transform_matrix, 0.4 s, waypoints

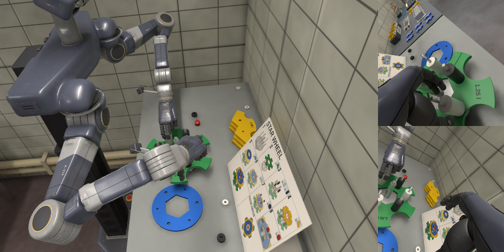R 370 -297 315, 10 19 -98, 46 86 21, 96, tips 15 -12 123, 24 106 124, 6 106 126, -10 40 66, -21 39 60. L 272 22 133, 2 -1 -100, 0 100 -1, 48, tips 15 -14 124, 24 -77 126, 6 -77 125, -10 -42 58, -22 -41 52. Base. Camera 390 -835 974, -2 72 -69, 100 -5 -7
right matrix: -0.885 0.456 0.098 0.370 0.466 0.864 0.191 -0.297 0.003 0.214 -0.977 0.315; gripper: 0.096; thumb: 0.015 -0.012 0.123; index: 0.024 0.106 0.124; middle: 0.006 0.106 0.126; ring: -0.010 0.040 0.066; little: -0.021 0.039 0.060
left matrix: -1.000 -0.001 0.023 0.272 -0.001 1.000 -0.010 0.022 -0.023 -0.010 -1.000 0.133; gripper: 0.048; thumb: 0.015 -0.014 0.124; index: 0.024 -0.077 0.126; middle: 0.006 -0.077 0.125; ring: -0.010 -0.042 0.058; little: -0.022 -0.041 0.052
base: 0.000 0.000 0.000

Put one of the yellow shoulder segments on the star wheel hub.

right matrix: -0.885 0.456 0.098 0.370 0.466 0.864 0.190 -0.297 0.002 0.214 -0.977 0.315; thumb: 0.014 -0.012 0.122; middle: 0.006 0.105 0.126; ring: -0.010 0.040 0.065
left matrix: -0.972 -0.233 0.021 0.293 -0.233 0.972 0.000 0.031 -0.020 -0.005 -1.000 0.213; gripper: 0.096; thumb: 0.015 0.010 0.124; index: 0.024 -0.102 0.125; middle: 0.006 -0.103 0.125; ring: -0.010 -0.041 0.063; little: -0.021 -0.040 0.057
